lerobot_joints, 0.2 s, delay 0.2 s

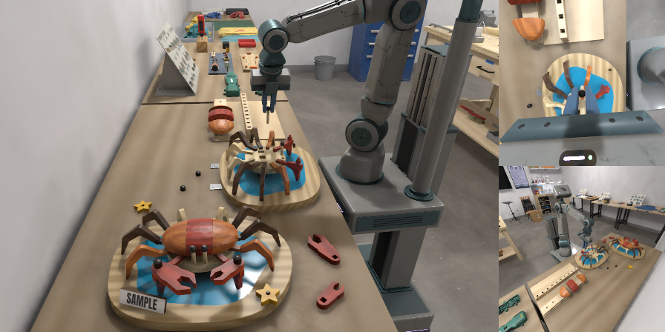R joints 40 -10 43 114 -6 74 97, 390 2 177, -1 -21 -98, -100 6 0, 12. Torso joints 392. Base. Camera 594 1050 593, -12 -86 -50, -99 14 0
{"j1.pos": 40.4, "j2.pos": -10.0, "j3.pos": 42.9, "j4.pos": 114.3, "j5.pos": -5.7, "j6.pos": 74.3, "j7.pos": 97.1, "grip.pos": 10, "t1.pos": 392.0, "forward.pos": 0.0, "left.pos": 0.0, "turn_left.pos": 0.0}

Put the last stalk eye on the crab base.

{"j1.pos": 35.4, "j2.pos": -11.2, "j3.pos": 51.3, "j4.pos": 113.4, "j5.pos": -2.8, "j6.pos": 77.7, "j7.pos": 109.3, "grip.pos": 0, "t1.pos": 392.0, "forward.pos": 0.0, "left.pos": 0.0, "turn_left.pos": 0.0}
